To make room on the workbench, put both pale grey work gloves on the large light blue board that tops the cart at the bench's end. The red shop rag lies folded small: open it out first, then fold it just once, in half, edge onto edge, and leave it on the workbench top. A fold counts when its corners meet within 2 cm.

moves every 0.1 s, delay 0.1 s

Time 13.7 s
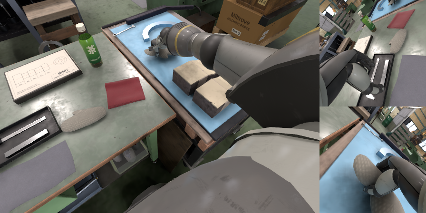C558 R493637423495599510460489591019t514522605i518555605m503554605r490550602l476553592e538566333 L380594273500600500493500400046t513490604i518432605m503431605r490431602l477429592e385547172

hold
Rt499503500i500499500m500501500r500499500
Rt498495502i500507502m500509502r499508502l499507501
Rt498479501i500523502m500524502r499525502l498520500
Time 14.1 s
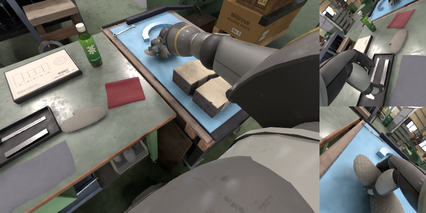C558 R493637423496599510459489591021t514521605i518555606m503555605r489551603l476553592e537566334 L380594273500600500493500400046t513490604i518432605m503431605r490431602l477429592e385547172

Rt499471498i500529499m500529500r500532500l499528496
Rt500474496i500527496m500522499r502526498l501524494
Rt500481495i500518494m500515498r502523495l502515494
Rt500493498i500509498r501511497l502508496
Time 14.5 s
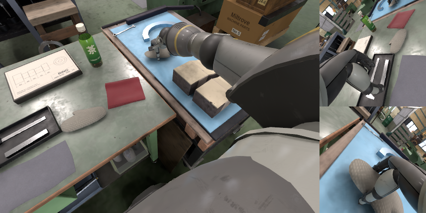C558 R493637423496599510459489591080t513491604i518585606m503584606r490584603l475582589e538566334 L380594273500600500493500400046t513490604i518432605m503431605r490431602l477429592e385547172

Rt500499500i500502499r500504499l501504498
R500498500t500503501r499498501
R500488500
R500476500e522487506
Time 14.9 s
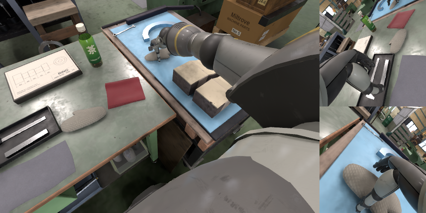C558 R493636423496599510459490591080t513488603i518589604m503590606r490591602l477588586e540565334 L380594273500600500493500400046t513490604i518432605m503431605r490431602l477429592e385547172

R499463498e528481508
R496455494
R487458484499500500500
R478468472498499500500
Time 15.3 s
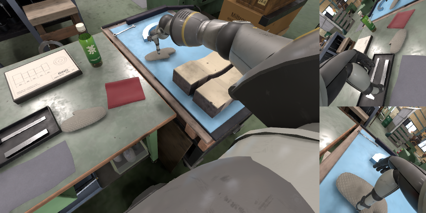C558 R491619421496599510460489591080t513489603i518589604m503590606r489590602l477588586e552557336 L380594273500600500493500400046t513490604i518432605m503431605r490431602l477429592e385546172

R471482464
R467492460
R466498457498500499500e498502500
R466500457e493502500
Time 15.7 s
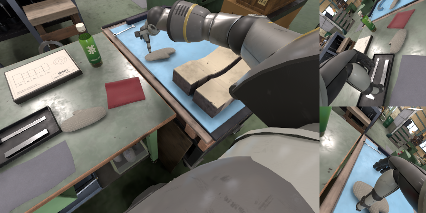C558 R479612405496600508459491591080t513489603i518589604m503590606r489590602l477588586e554557336 L380594273500600500493500400046t513490604i518432605m503431605r490431602l477429592e385547172

R466500458499499500500
R467501458498499499500
R466500458
R466500458499499499500
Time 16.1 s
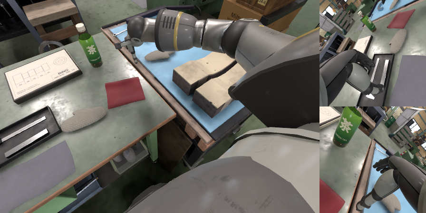C558 R464612386498600506458493591080t513489603i518589604m503590606r489590602l477588586e548560336 L379594273500600500493500400046t513490604i518432605m503431605r490431602l477429592e385547173

R466500458498499500500e478506500
R466500458e475505499
R466500458499500499500e472507497
R466501457499499499500e469509495
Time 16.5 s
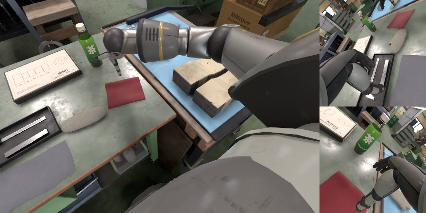C558 R449612367498600504458495590080t513489603i518589604m503590606r489590602l477588586e538563335 L380594273500600500493500400046t513490604i518432605m503431605r490431602l477429592e385547172

R466500458498499499500e468508494
R467500458e466507492
R467500458e465507490
R467501458499500499500e464507488
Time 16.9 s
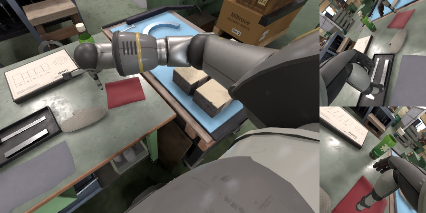C558 R434612348499600502457497590080t513489603i518589604m503590606r489590602l477588586e523567331 L380594273500600500493500400046t513490604i518432605m503431605r490431602l477429592e385547172

R466503459498499499500e463507485
R468508461e465508483
R477523470e474512482
R485535481e484515483
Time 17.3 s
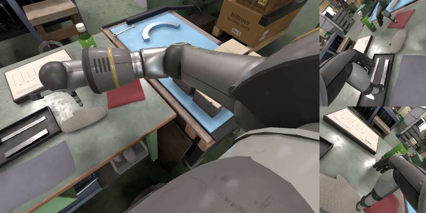C558 R420615331500600501456499590080t513489603i518589604m503590606r489590602l477588586e509571324 L380594273500600500493500400046t513490604i518432605m503431605r490431602l477429592e385546172

R493533491499500500500
R498523498
R501512500
R501504500
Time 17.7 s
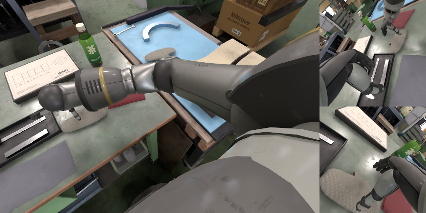C558 R418627327500600500456500590080t513489603i518589604m503590606r489590602l477588586e507575320 L380594273500600500493500400046t513490604i518432605m503431605r490431602l477429592e385546172

hold
hold
hold
R505507498500498500500
R509514496500496500500
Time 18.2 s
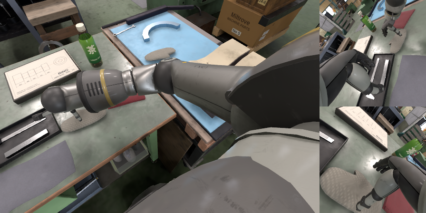C558 R418629327500600500455500589080t513489603i518589604m503590606r489590602l477588586e508576320 L380594273500600500493500400046t513490604i518432605m503431605r490431602l477429592e385547172

R509521496500496500500
R506523497
R503520498500499500500
R501514500
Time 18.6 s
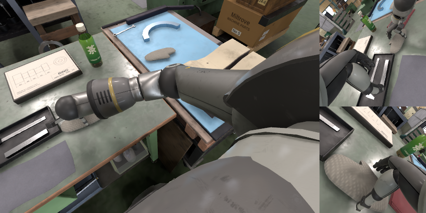C558 R421638325500600500452500588080t513489603i518589604m503590606r489590602l477588586e511579319 L380594273500600500493500400046t513490604i518432605m503431605r490431602l477429592e385547172

R500510500e499501499
R500508500e498500499
R499504500
hold
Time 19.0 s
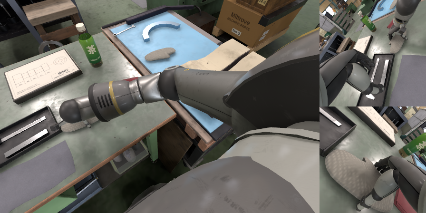C558 R421641326500600501451499587080t513489603i518589604m503590605r489590602l477588586e510580318 L380594273500600500493500400046t513490604i518432605m503431605r490431602l477429592e385547173

Rm501500500
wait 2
Rt500507501i500493501m501497500r500497500l500498501
Rt500511501i500489501m501493500r500494500l500496502
Rt500513501i500488501m501490500r500491500l500494503
